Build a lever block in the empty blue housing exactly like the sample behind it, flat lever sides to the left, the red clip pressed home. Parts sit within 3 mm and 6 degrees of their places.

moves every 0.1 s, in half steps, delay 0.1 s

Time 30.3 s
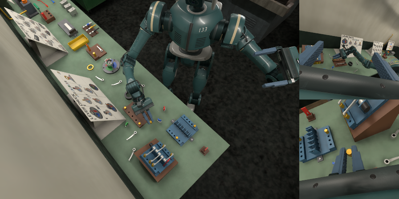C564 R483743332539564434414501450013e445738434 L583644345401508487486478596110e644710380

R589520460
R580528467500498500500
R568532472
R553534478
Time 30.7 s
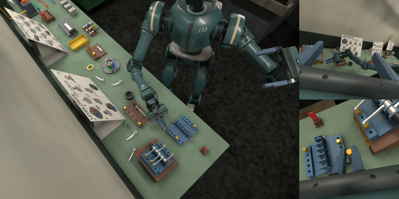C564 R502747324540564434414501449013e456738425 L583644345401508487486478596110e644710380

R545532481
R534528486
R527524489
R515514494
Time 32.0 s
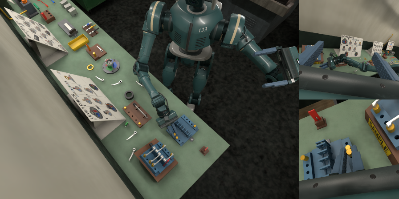C564 R513756319540564434414501448013e464740422 L583644345401508487486478596110e644710380

R500510500
R500512500
R500512500
R500512500
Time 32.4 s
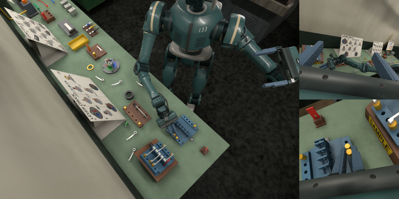C564 R513758319540564434414501448013e465741422 L583644345401508487486478596110e644710380

R500510500
R500510500
R500508500
hold
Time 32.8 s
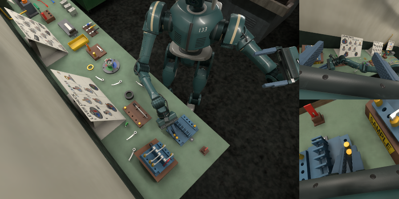C564 R513760319540564434414501448013e466742423 L583644345401508487486478596110e644710380

hold
R500500500500500500514
R500500500500500500509
hold
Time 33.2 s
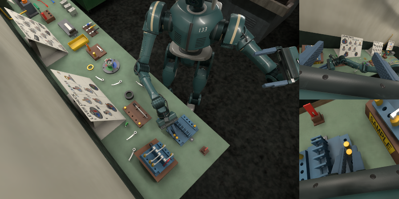C564 R513761319540564434414501448019e466742423 L583644345401508487486478596110e644710380

hold
R500496500
R498474502
R491450507500500500506
R462446518
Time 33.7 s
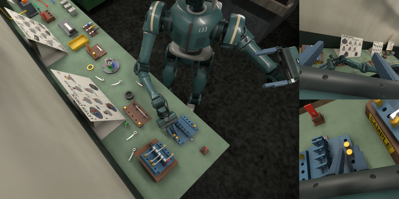C564 R513759319540564434414501448022e465741423 L583644345401508487486478596110e644710380

R430460532
R405478539500502500500
R397492540e440508549
R397500540500502500500
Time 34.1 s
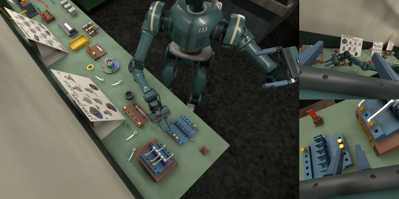C564 R500750325540563434414500449028e455740427 L583644345401508487486478596110e644710380

R397500540
R397502540500502500500
R397502540
R403506537
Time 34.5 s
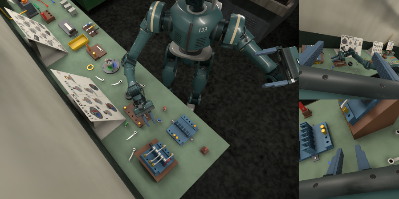C564 R479750334539563433413500450028e443741439 L583644345401508487486478596110e644710380

R414512532502502500500
R448524514
R482532498
R501526494500500500500
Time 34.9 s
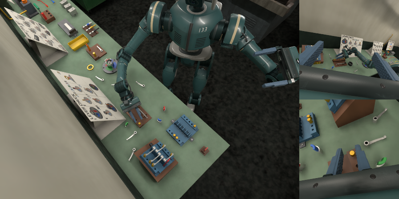C564 R461752340538564433413501451028e436739447 L583644345401508487486478597110e644710380

hold
hold
hold
R502512496
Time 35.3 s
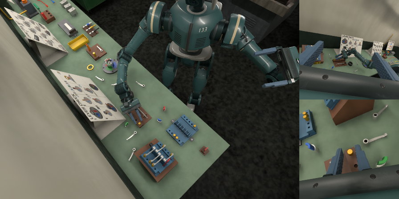C564 R461756339538564433413501451028e437740447 L583644345401508487486478596110e644710380

R505522493
R507528493e517514496
R505522495
R504514496
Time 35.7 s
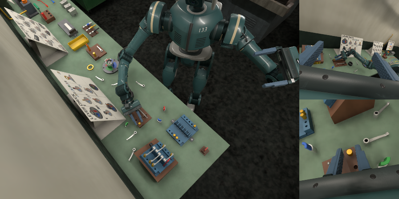C564 R462759338538564433413501451028e438742447 L583644345401508487486478596110e644710380

R502504498
hold
R500500500500500500472
hold
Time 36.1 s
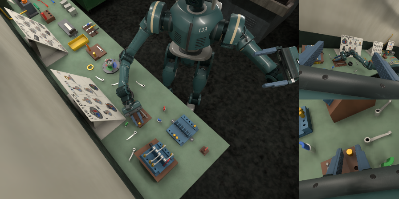C564 R463761338538564433413501451028e439743447 L583644345401508487486478596110e644710380

hold
hold
hold
hold
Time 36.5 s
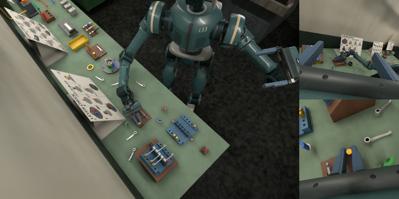C564 R463761338538564433413501451013e439743447 L583644345401508487486478596110e644710380

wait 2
R500474500
R504446500
R528430503
R556434505
R586450506500498500500
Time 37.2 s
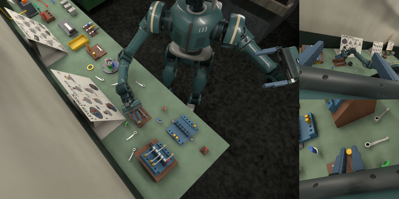C564 R465752338538564433413501451013e438740445 L583644345401508487486478596110e644710380

R604466508
R610482509
R610488509500498498500
R610492509500496498500e548518469
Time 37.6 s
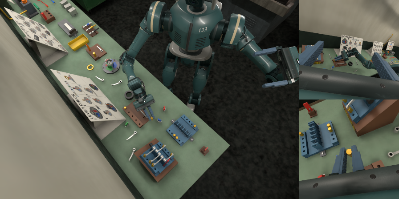C564 R485744339538564433413501451013e442741440 L583644345401508487486478596110e644710380

R610496509
R612500509500498500500
R612504509
R607512511500498500500
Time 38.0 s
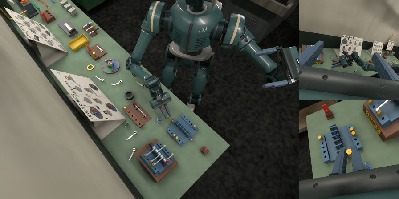C564 R508743341540564434414501449013e453744433 L583644345401508487486478596110e644710380

R598524509
R570540506500498500500
R544550503
R528546503
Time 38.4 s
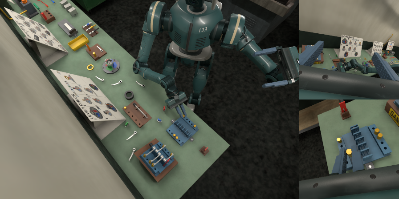C564 R528748343540564434414501448013e463747429 L583644345401508487486478596110e644710380

R528532503
R518516502
hold
hold
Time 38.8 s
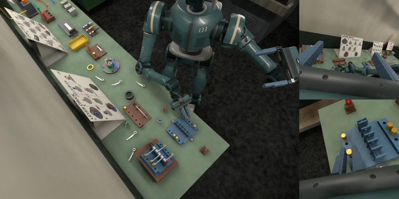C564 R533755343541564434415501448013e467750431 L583644345401508487486478596110e644710380

hold
R500500500
R500504500
R500508500
R500512500
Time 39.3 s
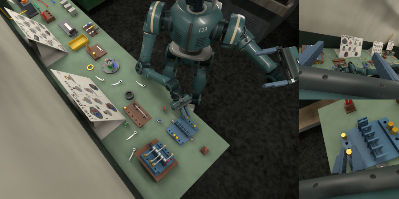C564 R533756343541564434415501448013e467750431 L583644345401508487486478596110e644710380

R500512500
R500510500
R500510500
R500510500
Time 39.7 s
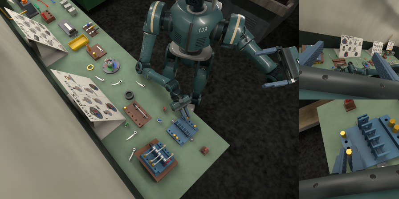C564 R533758343541564434415501448013e467751432 L583644345401508487486478596110e644710380

R500512500
R500512500
R500508500
hold
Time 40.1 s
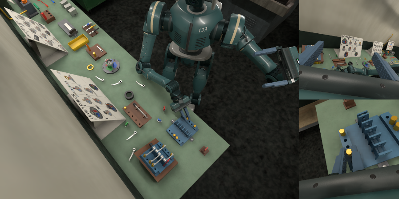C564 R533760343541564434415501448013e467751433 L583644345401508487486478596110e644710380

hold
R500502500500500500515
R500500500500500500509
hold
hold
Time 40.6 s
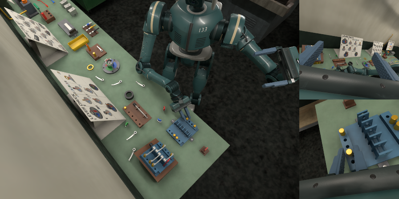C564 R533761343541564434415501448022e467751433 L583644345401508487486478596110e644710380

R498496500
R498476502
R493456505500500500506
R466450512
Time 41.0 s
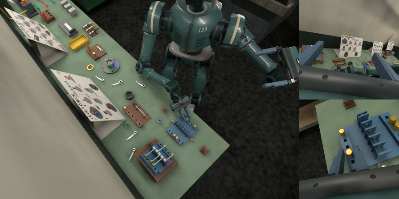C564 R533759344541564434415501448022e467751433 L583644345401508487486478596110e644710380

R433458518500502500500e456492515
R409474523e440496533
R400490525e434496545
R394498524
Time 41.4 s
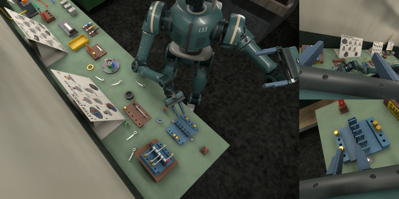C564 R521750347540563434414501449028e458749435 L583644345401508487486478596110e644710380

R395500522
R396502524500502500500
R396500524
R396500524
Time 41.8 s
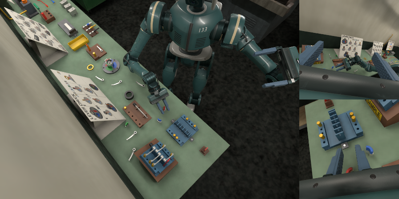C564 R499750352540563434414501449028e444747447 L583644345401508487486478596110e644710380

R397498522
R396500524
R394500524500502500500
R396500524
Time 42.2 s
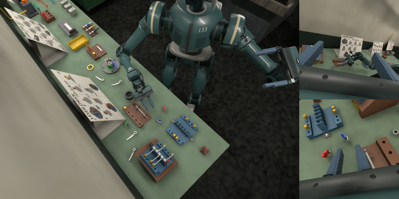C564 R477750357540563433414501450028e433741459 L583644345401508487486478596110e644710380

R397500522
R396500524e477476546
R394500524500502500500
R403506523
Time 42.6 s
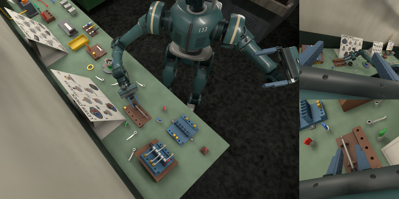C564 R455750363539563433413501450028e426735470 L583644345401508487486478596110e644710380

R416514516
R451526506
R484532496
R503524494
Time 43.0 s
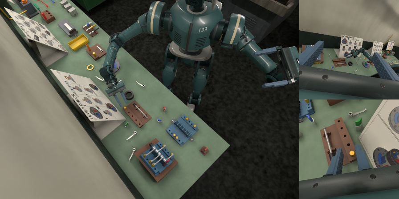C564 R438752366539563433413501451028e423732475 L583644345401508487486478596110e644710380

hold
hold
hold
R502512496
R503524492
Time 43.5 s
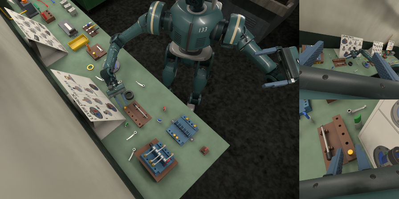C564 R439755365539563433413501451028e424733475 L583644345401508487486478596110e644710380

R505528493
R505524495
R502516498
hold
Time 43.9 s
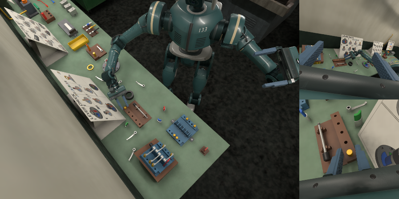C564 R439760364539563433413501451028e426735474 L583644345401508487486478596110e644710380

hold
R500500500500500500472
hold
hold
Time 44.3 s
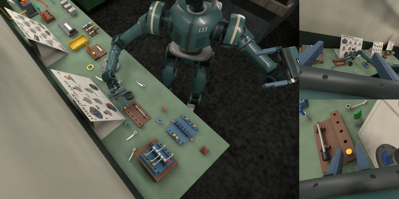C564 R439761364538563433413501451023e426736474 L583644345401508487486478596110e644710380

hold
hold
hold
R500474498
R504450496
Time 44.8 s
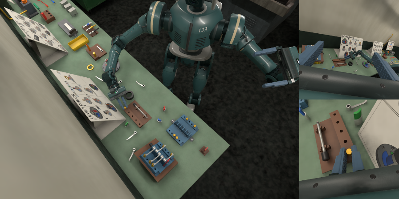C564 R439761364538563433413501451013e426736474 L583644345401508487486478596110e644710380

R522432486
R545434475
R569448462
R584468454
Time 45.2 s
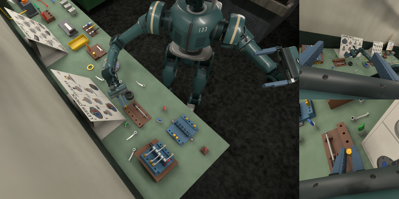C564 R444749361538563433413501451013e424733470 L583644345401508487486478596110e644710380

R593480448500498500500e530520429
R593486448
R595490449500498500500
R592494450
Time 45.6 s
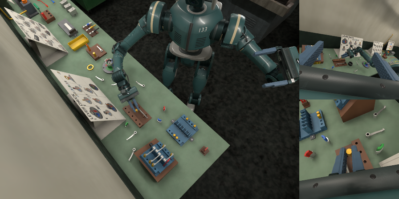C564 R462744351539564433413501450013e429736455 L583644345401508487486478596110e644710380

R592498450
R593500448498498500500
R593502448
R590508450500498500500
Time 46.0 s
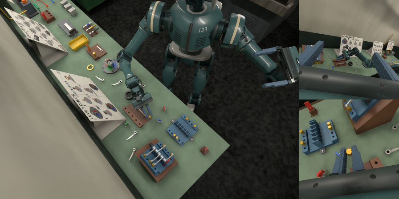C564 R482743340540564434414501449013e438738441 L583644345401508487486478596110e644710380

R584518455
R573528460
R554540470
R535544480
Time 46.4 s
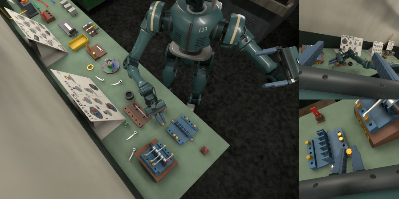C564 R500747330540564434414501448013e450738430 L583644345401508487486478596110e644710380

R526540487
R523530489
R515516494
hold
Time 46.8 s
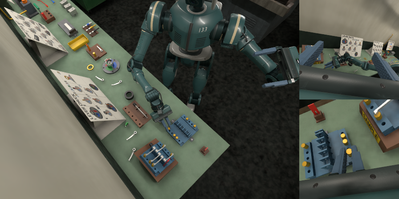C564 R506755327540564434414501449013e455741428 L583644345401508487486478596110e644710380

R500500500
hold
hold
R500502500
R500506502
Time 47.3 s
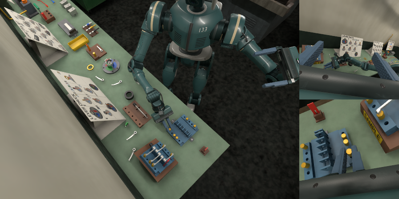C564 R507755326540564434414501449013e456741428 L583644345401508487486478596110e644710380

R500510502
R498510502
R498510500
R500512500
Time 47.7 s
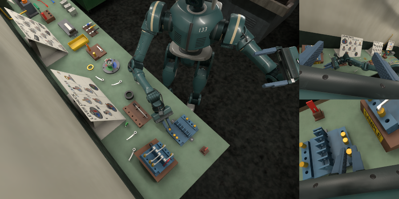C564 R507757327540563434414501449013e456742428 L583644345401508487486478596110e644710380

R500514500
R500510500e505510505
R500510500
R500510500
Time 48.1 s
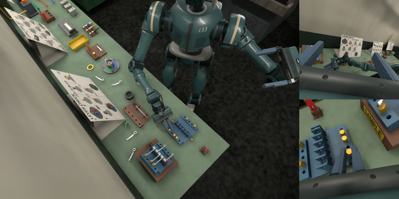C564 R507760327540564434414501449013e456743429 L583644345401508487486478596110e644710380

hold
hold
hold
R500500500500500500515
R500500500500500500509
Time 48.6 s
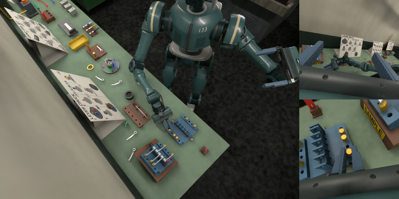C564 R507761327540564434414501449013e457743429 L583644345401508487486478596110e644710380

hold
hold
R500488502
R498464504
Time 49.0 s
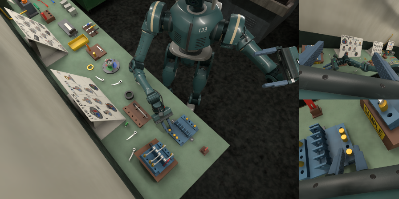C564 R507761327540564434414501449022e457743429 L583644345401508487486478596110e644710380

R479448504502506500512
R451448504508516503500
R427464502512526503500
R415480500514530504500
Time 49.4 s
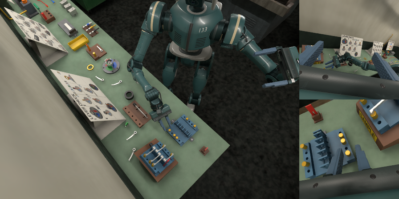C564 R502752328536565434412501453032e454740428 L583644345401508487486478596110e644710380

R411492500516532502500
R409494499516534504500
R411496500516534504500
R409496499516534504500
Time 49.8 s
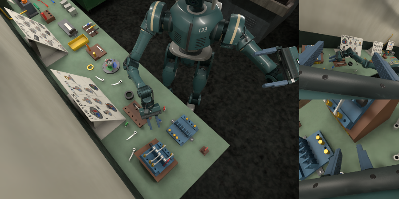C564 R484749328519573434403503475034e449736428 L583644345401508487486478596110e644710380

R409496499516534504500
R409496501516534504500
R421512501514528504500e497488494
R438536495510522503500
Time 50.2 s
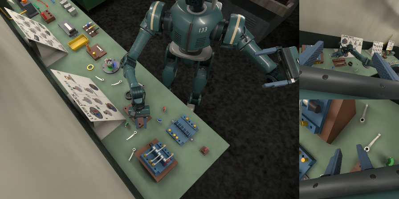C564 R465748328502580441400502500034e445731427 L583644345401508487486478596110e644710380

R462552494506514503500
R483548494
R496532496
R500514498500500500500
